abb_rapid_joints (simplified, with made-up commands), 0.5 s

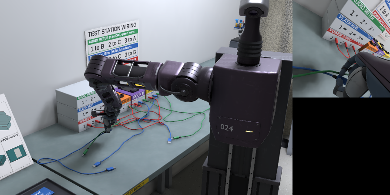R joints -16 92 -117 87 -36 -21 -84, -194 -594 908, 0 0 -100, -79 -61 0, 2, tips 15 29 91, 16 49 92, 6 38 53, -9 36 47, -18 35 43. Torso joints 772. Base. Camera 1077 122 1642, -86 -36 -37, -39 92 1
MoveAbsJ [-16.0,92.2,-117.3,87.0,-35.6,-20.5,-84.4], v10, fine, tool0;
g_MoveTo 1.7;
Set_thumb [14.9,29.3,90.6];
Set_index [16.1,49.4,92.0];
Set_middle [5.5,37.9,52.8];
Set_ring [-8.9,35.7,47.3];
Set_little [-18.3,35.3,42.5];
Set_torso [772.3];
Set_base [0.0,0.0,0.0];

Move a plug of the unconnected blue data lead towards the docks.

MoveAbsJ [-15.9,92.4,-117.2,87.0,-35.2,-20.2,-84.9], v60, fine, tool0;
g_MoveTo 0.4;
Set_thumb [15.8,37.5,86.7];
Set_index [17.0,41.3,87.6];
Set_middle [5.5,37.7,53.1];
Set_ring [-9.1,35.9,47.3];
Set_little [-17.8,34.5,43.1];
Set_base [-106.1,16.3,7.7];
